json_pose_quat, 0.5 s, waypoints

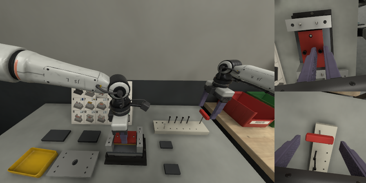R 565 -417 151, 0 0 -100, -100 2 0, 97. L 403 53 140, 0 0 -100, -100 -1 0, 17. Base. Camera 160 -1 527, 86 -1 -51, -1 -100 0
{"right": {"position": [0.565, -0.417, 0.151], "rotation": [0.001, -0.700, 0.714, 0.002], "gripper": 0.097}, "left": {"position": [0.403, 0.053, 0.140], "rotation": [0.001, -0.712, 0.702, 0.000], "gripper": 0.017}, "base": [0.000, 0.000, 0.000]}

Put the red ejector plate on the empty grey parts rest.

{"right": {"rotation": [-0.001, -0.700, 0.714, 0.001]}, "left": {"position": [0.402, 0.053, 0.165], "rotation": [0.001, -0.680, 0.734, 0.000], "gripper": 0.057}}
